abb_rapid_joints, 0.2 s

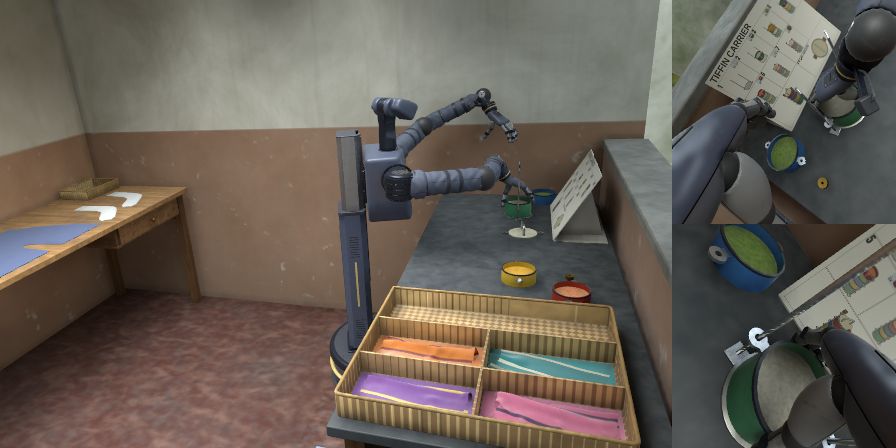R joints 88 -8 -93 64 52 -78 71, 614 130 828, 1 -9 -100, 100 7 0, 96, tips 15 -12 123, 21 112 120, 4 112 125, -13 110 121, -29 106 101. L joints 112 55 -86 68 117 -86 -36, 584 336 1072, -1 -1 -100, -57 82 0, 96, tips 15 28 114, 21 -121 114, 4 -122 115, -13 -122 111, -29 -118 91. Torso joints 557. Base. Camera -106 -2141 1630, -4 94 -34, 100 1 -8
T_ROB_R: MoveAbsJ [87.6,-7.6,-92.9,64.2,52.4,-78.2,71.0], vmax, fine, tool0;
T_ROB_R: g_MoveTo 96.0;
T_ROB_R: Set_thumb [15.3,-11.5,122.7];
T_ROB_R: Set_index [21.5,111.7,120.3];
T_ROB_R: Set_middle [3.8,112.1,124.7];
T_ROB_R: Set_ring [-12.8,109.6,121.0];
T_ROB_R: Set_little [-28.7,106.2,100.9];
T_ROB_L: MoveAbsJ [112.0,54.8,-86.2,68.1,117.5,-85.8,-36.0], vmax, fine, tool0;
T_ROB_L: g_MoveTo 96.0;
T_ROB_L: Set_thumb [14.7,27.9,113.8];
T_ROB_L: Set_index [20.7,-121.4,114.2];
T_ROB_L: Set_middle [3.9,-122.0,115.3];
T_ROB_L: Set_ring [-12.7,-122.2,111.2];
T_ROB_L: Set_little [-28.7,-118.4,90.7];
Set_torso [557.0];
Set_base [0.0,0.0,0.0];

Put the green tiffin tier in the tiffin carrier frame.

T_ROB_R: MoveAbsJ [87.7,-7.6,-92.9,64.1,52.4,-78.3,71.0], vmax, fine, tool0;
T_ROB_R: Set_thumb [15.3,-14.1,122.2];
T_ROB_R: Set_index [20.5,113.9,117.8];
T_ROB_R: Set_middle [4.8,115.0,122.1];
T_ROB_R: Set_ring [-11.8,112.0,119.0];
T_ROB_R: Set_little [-28.6,110.0,98.4];
T_ROB_L: Set_thumb [14.8,28.2,113.6];
T_ROB_L: Set_index [20.7,-121.5,114.1];
T_ROB_L: Set_middle [4.0,-121.9,115.0];
T_ROB_L: Set_ring [-12.8,-122.6,111.3];
